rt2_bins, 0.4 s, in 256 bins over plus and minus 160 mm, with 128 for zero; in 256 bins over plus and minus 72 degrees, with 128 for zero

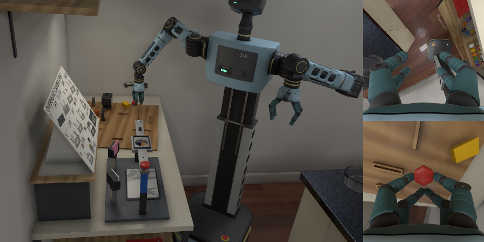R 13 -600 82, 0 -1 -100, -71 -71 1, 32, tips 18 -24 131, 19 25 131, -19 8 131, -19 -3 131. L 360 299 400, 0 0 -100, 0 -100 0, 60, tips 19 38 131, 19 -38 131, -19 -37 131, -19 38 131. Base. Camera 1647 449 978, -81 -37 -46, -45 89 9

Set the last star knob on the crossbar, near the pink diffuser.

0 179 142 165 129 128 149 217 128 133 125 128 121 124 128 121 123 128 135 122 128 128 128 128 128 128 117 128 128 128 128 128 128 128 128 128 128 128 128 128 128 128
